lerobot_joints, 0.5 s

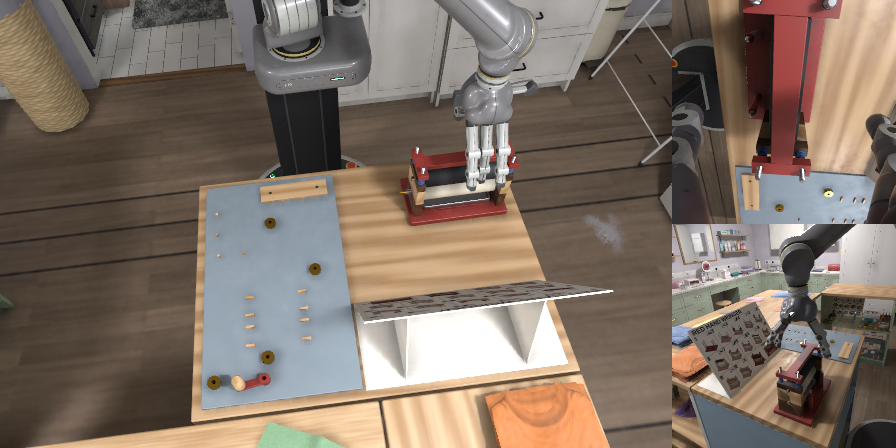R joints -13 26 36 100 -37 73 34, 454 345 222, -3 -3 -100, 100 0 -3, 152, tips 0 -88 178, 30 114 165, 0 89 179, -30 114 165. Torso joints 806. Base. Camera 1158 -5 1055, -54 4 -84, 13 99 -4
{"j1.pos": -12.8, "j2.pos": 25.9, "j3.pos": 36.0, "j4.pos": 100.4, "j5.pos": -37.0, "j6.pos": 72.7, "j7.pos": 34.3, "grip.pos": 100, "thumb_x.pos": 0.0, "thumb_y.pos": -87.5, "thumb_z.pos": 177.8, "index_x.pos": 30.3, "index_y.pos": 114.4, "index_z.pos": 164.9, "middle_x.pos": 0.0, "middle_y.pos": 88.7, "middle_z.pos": 178.5, "ring_x.pos": -30.3, "ring_y.pos": 114.3, "ring_z.pos": 164.9, "t1.pos": 806.3, "forward.pos": 0.0, "left.pos": 0.0, "turn_left.pos": 0.0}

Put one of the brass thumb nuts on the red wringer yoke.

{"j1.pos": -10.5, "j2.pos": 23.7, "j3.pos": 36.7, "j4.pos": 99.1, "j5.pos": -36.5, "j6.pos": 76.6, "j7.pos": 27.5, "grip.pos": 88, "thumb_x.pos": 0.0, "thumb_y.pos": -79.2, "thumb_z.pos": 176.4, "index_x.pos": 30.3, "index_y.pos": 124.4, "index_z.pos": 156.9, "middle_x.pos": 0.0, "middle_y.pos": 76.5, "middle_z.pos": 178.4, "ring_x.pos": -30.3, "ring_y.pos": 124.4, "ring_z.pos": 156.7, "t1.pos": 806.3, "forward.pos": 0.0, "left.pos": 0.0, "turn_left.pos": 0.0}
